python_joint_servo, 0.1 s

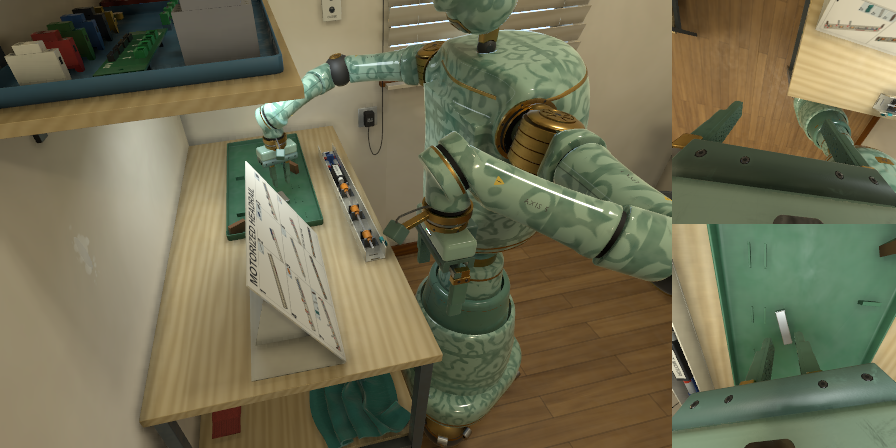R joints 85 48 -91 89 111 -96 -37, 522 -287 75, 1 0 -100, 95 30 1, 30. L joints 107 91 -83 133 147 -128 89, 310 385 247, 0 1 -100, 0 -100 -1, 110. Torso joints 342. Base. Camera 539 814 735, -13 -78 -61, -98 20 -6
right.servo_j([1.483, 0.836, -1.582, 1.548, 1.935, -1.672, -0.648])
right.gripper.move(0.030)
left.servo_j([1.861, 1.583, -1.454, 2.317, 2.566, -2.242, 1.557])
left.gripper.move(0.110)
torso.move(0.342)
base.move(0.000, 0.000, 0.000)

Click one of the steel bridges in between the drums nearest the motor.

right.servo_j([1.482, 0.835, -1.581, 1.543, 1.937, -1.672, -0.651])
